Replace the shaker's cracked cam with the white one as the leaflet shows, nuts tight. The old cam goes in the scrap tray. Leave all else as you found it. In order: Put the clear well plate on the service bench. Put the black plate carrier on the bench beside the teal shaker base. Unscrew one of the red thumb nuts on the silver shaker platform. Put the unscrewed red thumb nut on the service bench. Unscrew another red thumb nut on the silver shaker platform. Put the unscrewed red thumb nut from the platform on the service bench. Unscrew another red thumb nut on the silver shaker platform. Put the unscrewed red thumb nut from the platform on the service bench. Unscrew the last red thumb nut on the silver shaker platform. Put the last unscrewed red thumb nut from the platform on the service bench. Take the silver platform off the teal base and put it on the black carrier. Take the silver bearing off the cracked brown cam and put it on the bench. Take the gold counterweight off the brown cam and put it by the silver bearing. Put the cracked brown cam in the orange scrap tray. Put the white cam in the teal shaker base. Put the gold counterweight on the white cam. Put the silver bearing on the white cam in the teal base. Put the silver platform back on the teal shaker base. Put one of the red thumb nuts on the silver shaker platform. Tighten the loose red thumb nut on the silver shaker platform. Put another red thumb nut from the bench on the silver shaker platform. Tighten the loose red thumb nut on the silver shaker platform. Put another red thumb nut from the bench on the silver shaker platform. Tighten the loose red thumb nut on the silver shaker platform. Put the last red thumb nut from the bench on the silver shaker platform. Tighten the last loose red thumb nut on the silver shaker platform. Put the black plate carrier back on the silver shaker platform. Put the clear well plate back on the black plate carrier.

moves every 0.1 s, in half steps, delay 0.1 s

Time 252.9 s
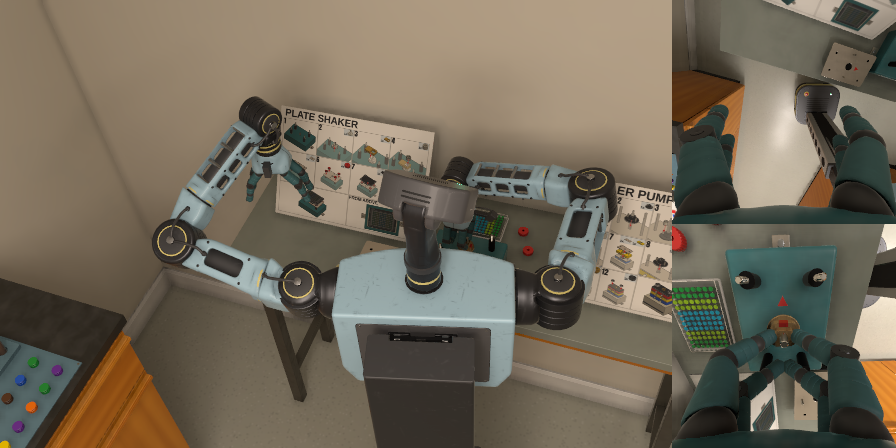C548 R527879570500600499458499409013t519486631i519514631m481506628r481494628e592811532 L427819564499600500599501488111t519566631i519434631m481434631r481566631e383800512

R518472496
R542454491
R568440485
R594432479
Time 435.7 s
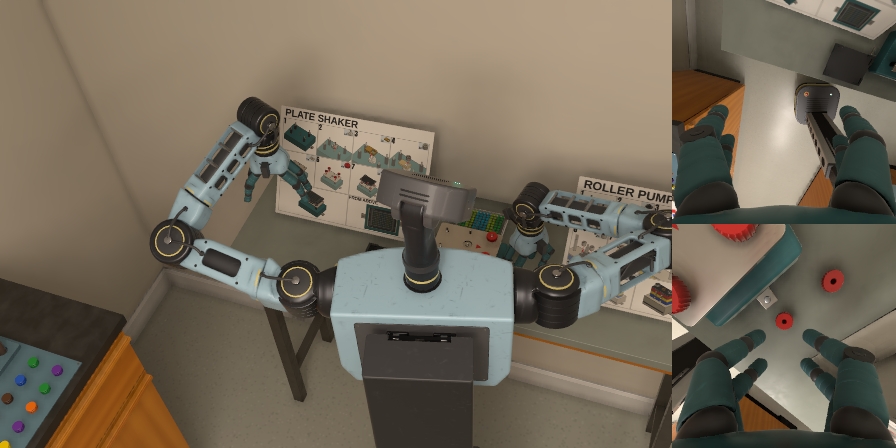C548 R567887552501600499587500549038t518473631i519527631m481527631r481473631e621814503 L426819564499600500599501489111t519566631i519434631m481434631r481566631e382799512

R501528497503500501500
hold
hold
hold
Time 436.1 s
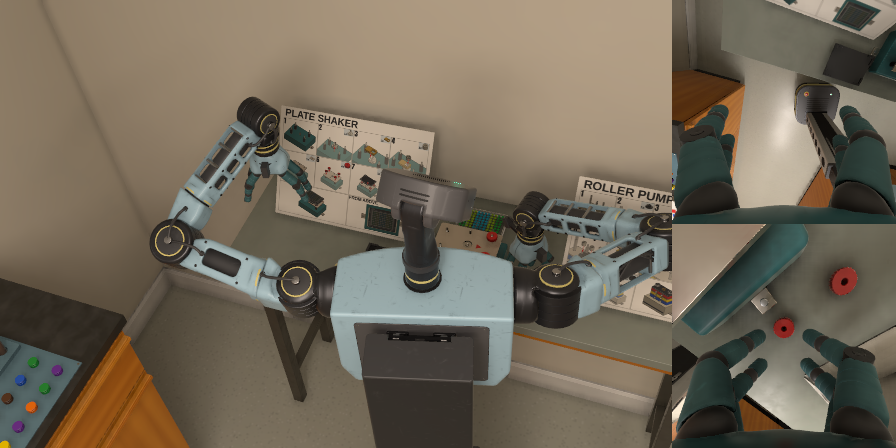C548 R567892551500600500587500550038t518473631i519527631m481527631r481473631e621817504 L426819564499600500599501489111t519566631i519434631m481434631r481566631e382799512

hold
R501508497
R501516497
R500528496
R500534496
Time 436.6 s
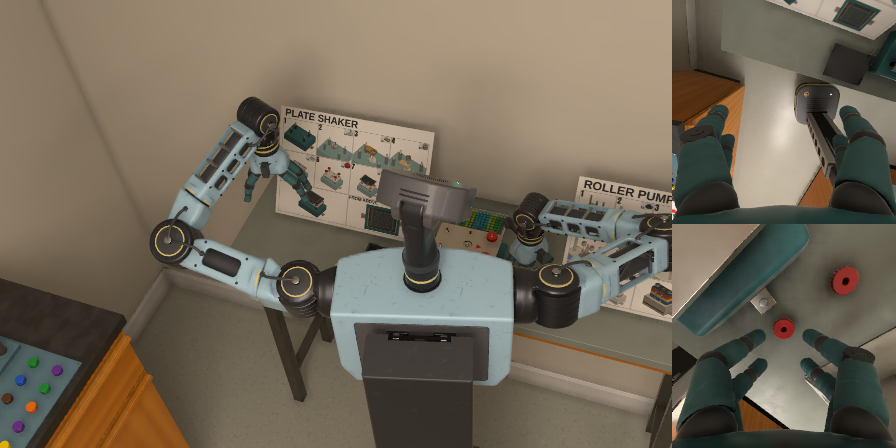C548 R567894551500600500587500550038t518473631i519527631m481527631r481473631e620818504 L426819564499600500599501489111t519566631i519434631m481434631r481566631e382799512

R501530497
R501520497
R501510497
hold
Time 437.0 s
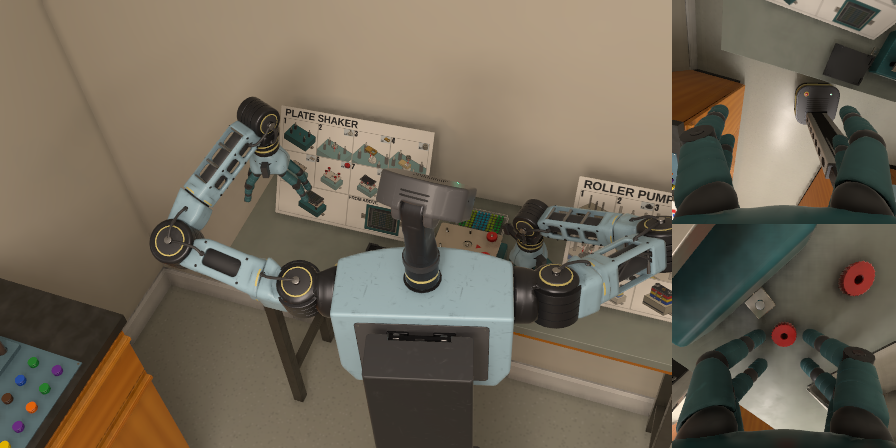C548 R567899551500600500587500550038t518473631i519527631m481527631r481473631e620819504 L426819564499600500599501489111t519566631i519434631m481434631r481566631e382799512

hold
hold
Rt500507500i500494500m500494500r500506500
Rt500512500i500488500m500488500r500512500
Rt500504500i500496500m500497500r500504500
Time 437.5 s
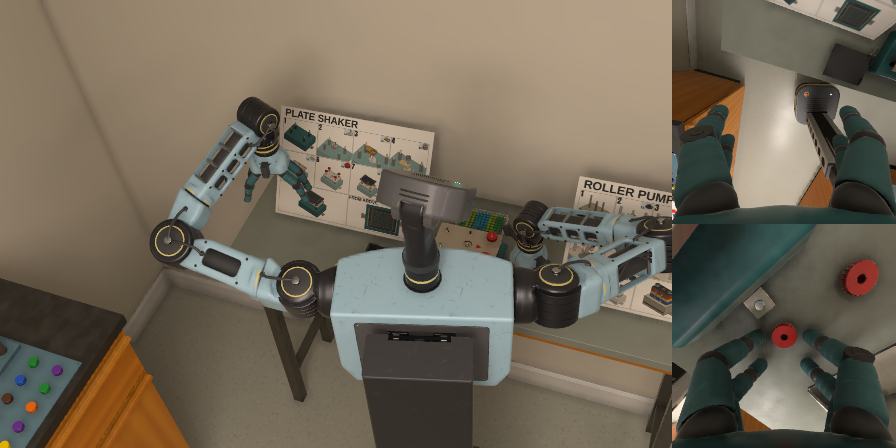C548 R567899551500600500587500550036t518475631i519526631m481526631r481473631e620819504 L426819564499600500599501489111t519566631i519434631m481434631r481566631e382799512

Rt500505498i500492498m500492498r500508498
Rt500504498i500493498m500494498r500506498
Rt500506498i500492498m500493498r500507498
hold
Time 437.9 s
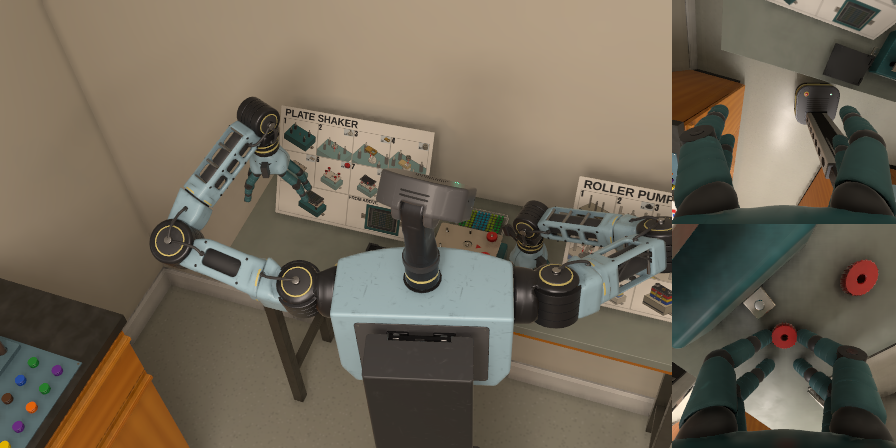C548 R567899551500600500587500550022t518482631i519520631m481516630r481484630e620819504 L426819564499600500599501489111t519566631i519434631m481434631r481566631e382799512

Rt500504499
hold
hold
R499490498
R499482498
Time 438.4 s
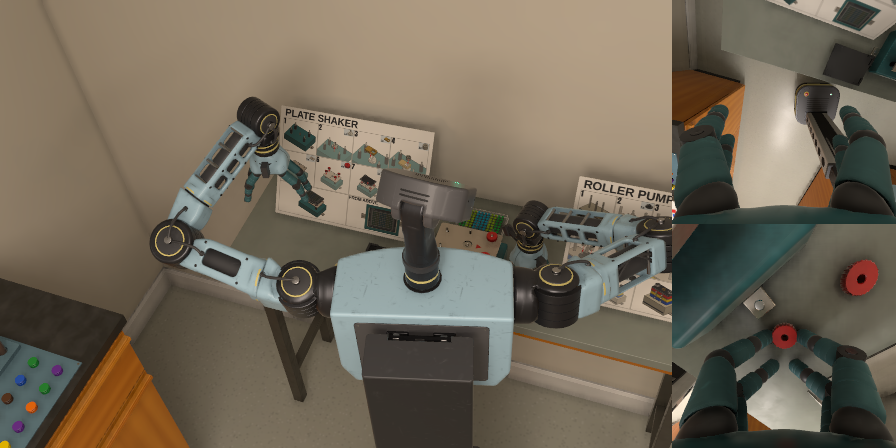C548 R567899551500600500587500550022t518482631i519520631m481513629r481487629e620819504 L426819564499600500599501489111t519566631i519434631m481434631r481566631e382799512

R502470499
R502466499
R501474497
hold
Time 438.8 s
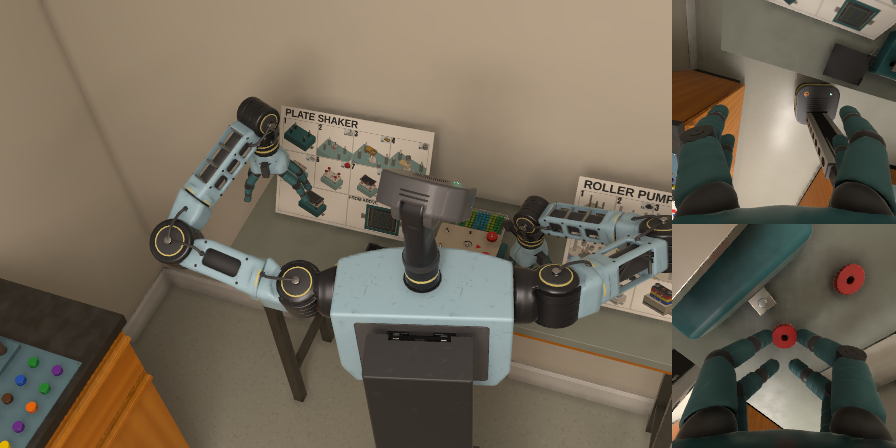C548 R567894551500600500587500550022t518482631i519520631m481513629r481487629e621817503 L426819564499600500599501489111t519566631i519434631m481434631r481566631e382799512

R499496498
hold
hold
hold
R501484497
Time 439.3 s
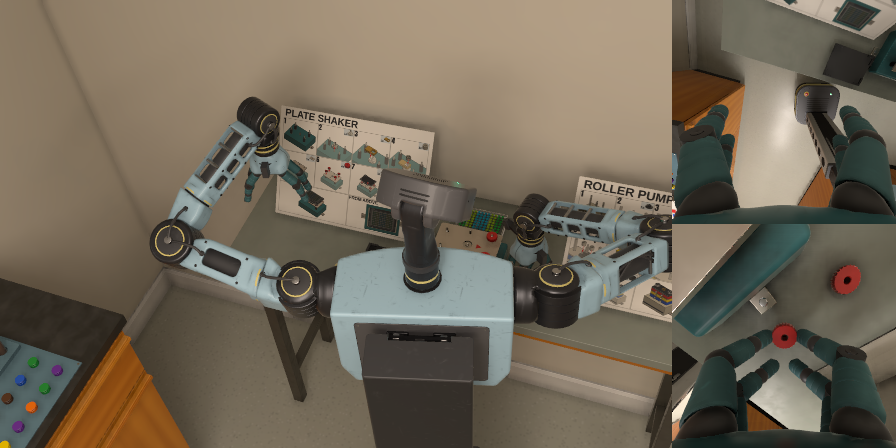C548 R567894551500600500587500550022t518482631i519520631m481513629r481487629e621817503 L426819564499600500599501489111t519566631i519434631m481434631r481566631e382799512

R501466497
R502432499e506470495
R500408500500498500500
R494392505500492500500
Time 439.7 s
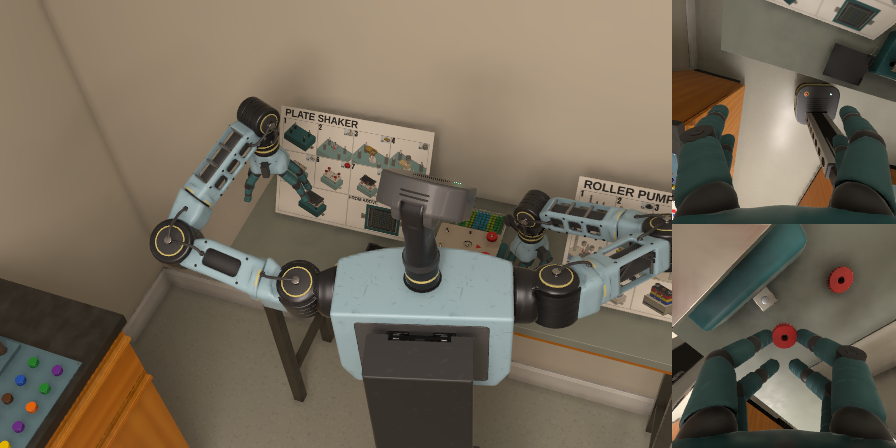C548 R567889551500600500587500550022t518482631i519520631m481513629r481487629e622815503 L426819564499600500599501489111t519566631i519434631m481434631r481566631e382799512

R485398510499480498500
R467424523499460498500
R449456538499438498500
R431482551498422501500
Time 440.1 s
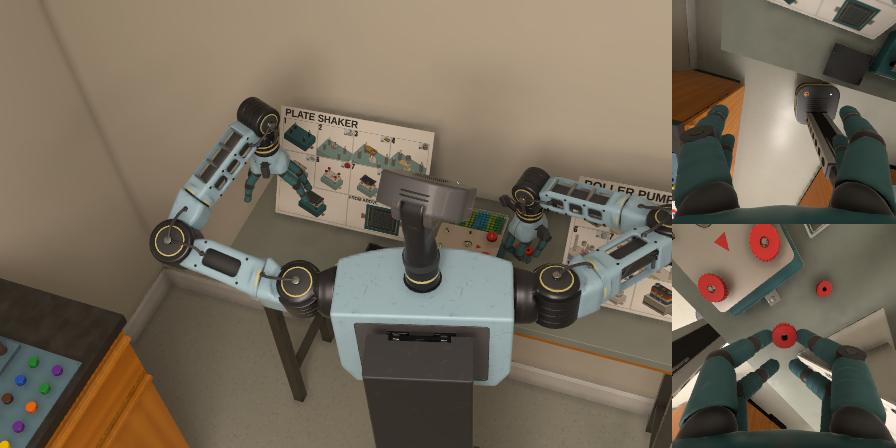C548 R565872553501600501581499558022t518482631i519520631m481513629r481487629e621810504 L426819564499600500599501489111t519566631i519434631m481434631r481566631e382799512

R421496558498412501500
R418502559500406500500
R416504560503404501500
R418504559503404501500e421498571
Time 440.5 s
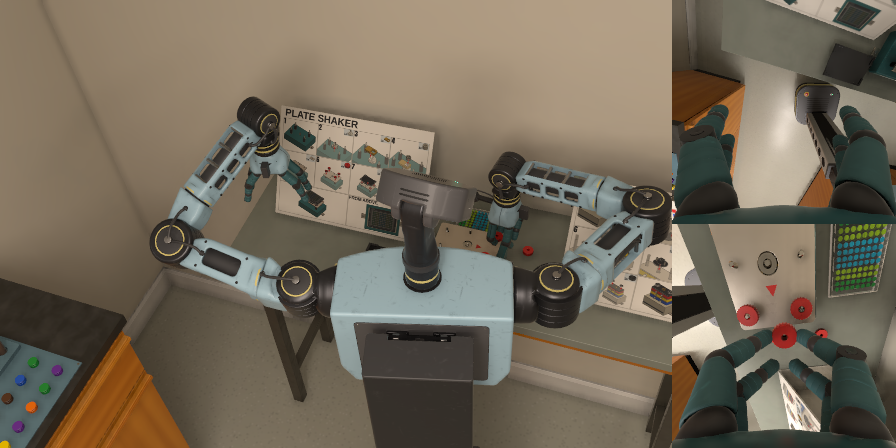C548 R552870563501600499544500590022t518482631i519520631m481513629r481487629e612809517 L426819564498600500599501489111t519566631i519434631m481434631r481566631e382799512

R418502559501404502500
R418502559501404502500
R419502559501406502500
R426506553503414501500
